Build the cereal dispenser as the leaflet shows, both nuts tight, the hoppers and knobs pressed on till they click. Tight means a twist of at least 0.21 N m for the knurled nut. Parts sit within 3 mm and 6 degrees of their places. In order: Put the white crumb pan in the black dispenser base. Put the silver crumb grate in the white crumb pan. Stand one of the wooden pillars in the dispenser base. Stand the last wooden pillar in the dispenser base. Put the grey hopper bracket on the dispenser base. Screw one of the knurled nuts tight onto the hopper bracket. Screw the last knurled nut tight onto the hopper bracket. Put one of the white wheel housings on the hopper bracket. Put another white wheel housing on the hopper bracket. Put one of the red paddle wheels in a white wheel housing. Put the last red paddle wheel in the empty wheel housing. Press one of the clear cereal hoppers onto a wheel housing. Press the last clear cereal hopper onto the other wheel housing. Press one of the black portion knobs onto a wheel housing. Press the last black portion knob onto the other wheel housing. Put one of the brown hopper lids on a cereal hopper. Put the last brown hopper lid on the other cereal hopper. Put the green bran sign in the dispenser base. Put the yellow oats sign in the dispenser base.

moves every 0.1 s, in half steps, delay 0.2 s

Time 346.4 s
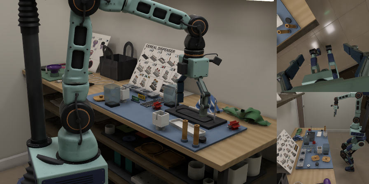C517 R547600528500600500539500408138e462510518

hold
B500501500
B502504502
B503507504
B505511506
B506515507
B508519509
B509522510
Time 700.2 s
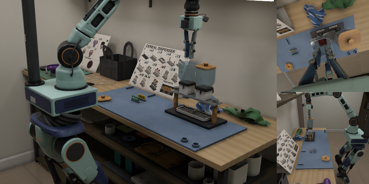C517 R565581672500600499561500421017e484503638

hold
R484496509500500500521
R466494516
R443492526500498500500
R428496530500496500500
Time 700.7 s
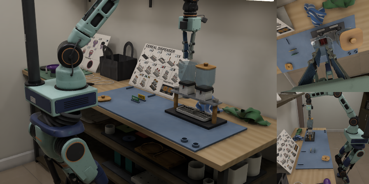C517 R562582673500600499561499421025e483502638

R419506536500490500500
R417520539501482502500
R420532537501474502500
R423538538500470500500
R425540538500468500500
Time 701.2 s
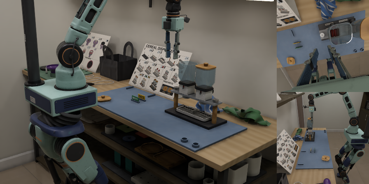C517 R542584682501600500569500428038e470493638

R423542538501466502500
R422542537501466502500
R424540536500468500500
R422540537500468500500
R424540536501468502500
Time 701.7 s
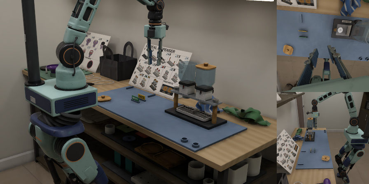C517 R521595692501600500588499452038e462489638

R421540535501466502500
R419540536498466501500
R418540536500468500500
R418542538501468502500
R422540537501468502500
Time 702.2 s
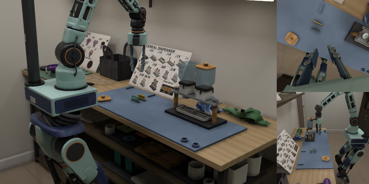C517 R499606702501600500598499482038e457488641

R422540537500468500500
R424540536500468500500
R425544538501470502500
R430546540501474502500
R431548544500476500500
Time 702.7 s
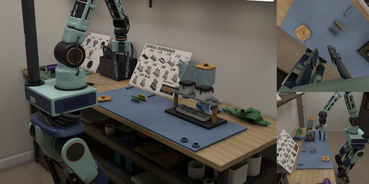C517 R478618711501600500599499511038e456490648

R432548545502480499500
R433550547503484501500e511530554
R437550548501486502500
R442552543501486502500
R461554531502490499500
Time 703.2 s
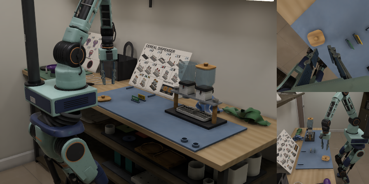C517 R460631723501600500595500531038e459496661

R480554515502494499500
R496546506
R501536502
R503518501
R500504500
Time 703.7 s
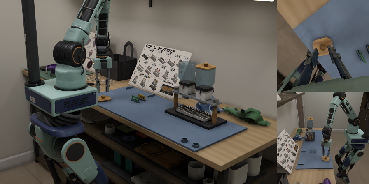C517 R453645729501600500593500537038e459505675

hold
hold
R499514498
R500526496
R500530496
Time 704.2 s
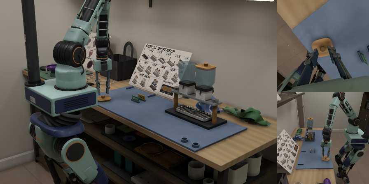C517 R453646729501600500593499537038e459506676

R498524496
R499514498
hold
R500500500
hold
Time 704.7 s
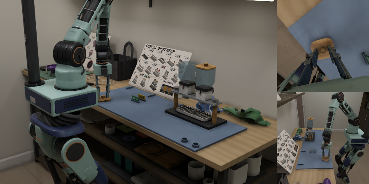C517 R452652728500600500593499537038e460509680

R500500500500500500479
R500500500
hold
hold
hold
hold
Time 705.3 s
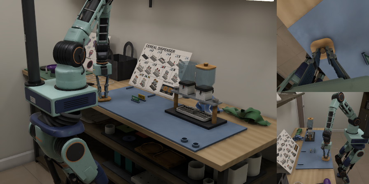C517 R452652728501600500593499537021e459509680

R500488500
R499474498
R499466498
R502464499
R500464500
R500464500
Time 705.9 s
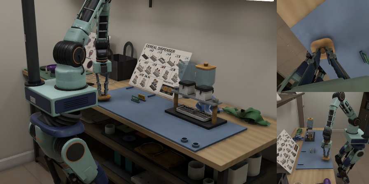C517 R452648728501600501593499537021e459506677

R498464501
R500466500
R500470500
R500476500
R500486500
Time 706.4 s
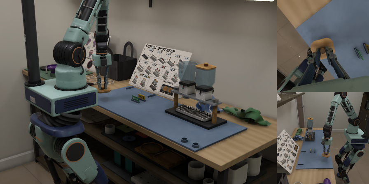C517 R452638728501600500593499537021e458501671

hold
hold
R513490495500506500500
R529478486500512500500
R543466478500518500500
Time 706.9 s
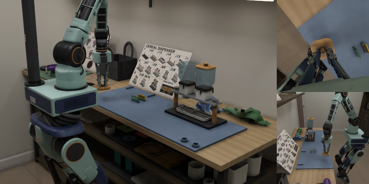C517 R452635728500600500593499537021e457500669

R551458472500522500500
R555452471498526501500
R554452469498526501500
R555454471500524500500
R552456470500524500500
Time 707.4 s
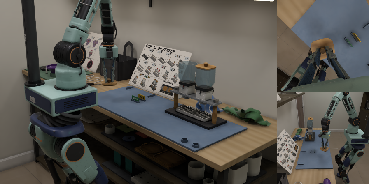C517 R464625722500600500598500520021e458494659

R554454469498526501500
R557454470497526499500
R556456468499524498500
R554456469500524500500
R552454470500524500500
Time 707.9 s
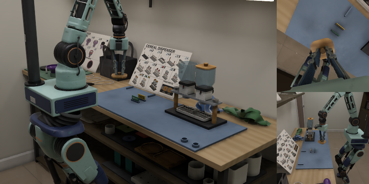C517 R479613714500600500600500496021e455490648

R554454469500526500500
R555452471499526498500
R557454470497524499500
R559456471498524501500
R559458469500524500500
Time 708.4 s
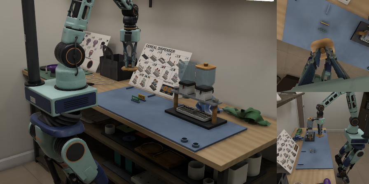C517 R493601706500600500596500473021e452487641

R558460467500524500500
R555462471500524500500
R558466472500522500500
R559470471499520498500
R561474470499520498500
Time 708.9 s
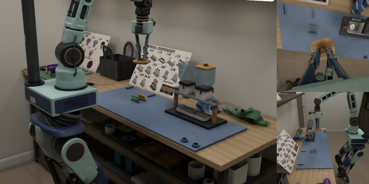C517 R509589698500600500588500452021e453487638

R562476472499520498500
R564478471500518500500
R566482471500518500500
R566486471500518500500
R568486470499516498500
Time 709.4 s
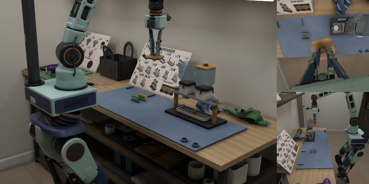C517 R526582690500600500577500437021e459488638

R569488469499516498500
R574490469499516498500
R572492470500514500500
R570496471500510500500e550528495
R566500471499506498500
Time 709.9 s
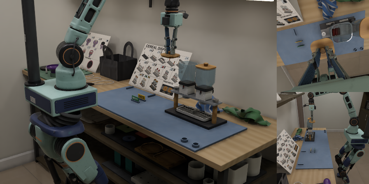C517 R545578682500600500566500425021e470493639

R561506470499504498500
R549510473
R537512480
R520516490
R507520497
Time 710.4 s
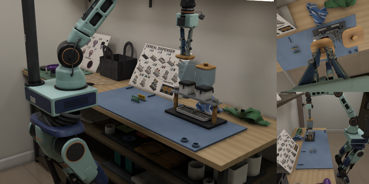C517 R561579674500600499562500422021e482501639

R500514500
hold
hold
hold
R501504497
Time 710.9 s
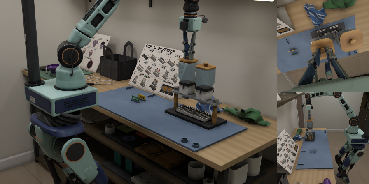C517 R564582673500600499562499422021e484503638

R502506495
R500506496
hold
hold
hold
